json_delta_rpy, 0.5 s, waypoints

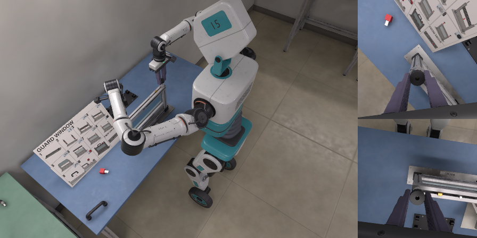R 412 32 1044, 0 0 -100, 1 100 0, 33. L 414 362 1027, 0 0 -100, 86 -51 0, 32. Base. Camera -267 805 2116, 34 -46 -82, -82 -58 -1

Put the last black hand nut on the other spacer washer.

{"right": {"position": {"x": -1.1, "y": 0.3, "z": -13.6}, "rotation": {"roll": -0.1, "pitch": 0.0, "yaw": 0.0}, "grip": 0.00}, "left": {"position": {"x": 0.0, "y": 0.0, "z": -0.6}, "rotation": {"roll": 0.1, "pitch": 0.2, "yaw": 0.0}, "grip": 0.00}}
